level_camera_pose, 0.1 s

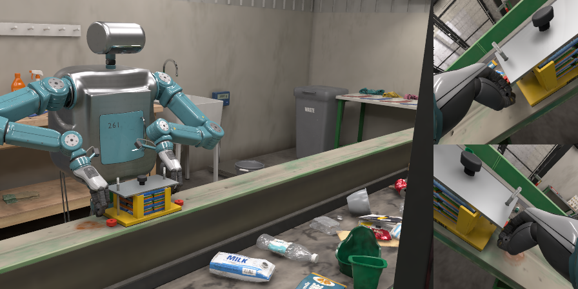R -345 555 1419, 7 99 8, 71 1 -70, 6, tips 15 36 123, 22 52 123, 3 62 126. L -150 554 1614, -8 99 -7, -71 -1 70, 12, tips 16 -33 124, 21 -60 125, 4 -60 125. Base. Camera 593, 1 23 97, 100 -3 0
R414639605507599508571501430006t500500500i500500500m500500500 L463638653492599493429499570012t500500500i500500500m500500500 B500500500

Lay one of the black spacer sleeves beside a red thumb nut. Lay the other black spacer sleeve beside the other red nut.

R414643605507599508571501430000t501520492i499492497m501486493 L462642653492599493429500570000t502478492i499512496m501509496
